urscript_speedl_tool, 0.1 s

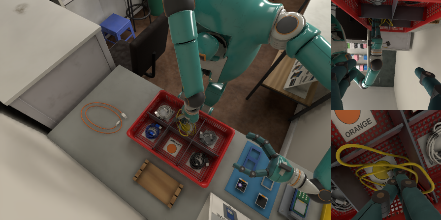R 99 763 314, -1 100 0, -52 -1 86, 0, tips 0 21 144, 12 23 158, -12 18 157. L 274 602 139, -83 8 55, -55 0 -83, 110, tips 0 64 145, 12 -63 146, -12 -63 147. Base. Camera 1620, -1 89 45, 100 1 0

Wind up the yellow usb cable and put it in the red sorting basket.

speedl(in_tool([0.000, 0.000, 0.000, 0.00, 0.00, 0.00]), a=5) # right
rq_move(255) # right
set_thumb([0.000, 0.000, 0.000]) # right
set_index([0.000, 0.000, 0.000]) # right
set_middle([0.000, 0.024, 0.006]) # right
speedl(in_tool([0.000, 0.000, 0.000, 0.00, 0.00, 0.00]), a=5) # left
rq_move(33) # left
set_thumb([0.000, 0.000, 0.000]) # left
set_index([0.000, 0.000, 0.000]) # left
set_middle([0.000, 0.000, 0.000]) # left
set_base([0.000, 0.000, 0.00])
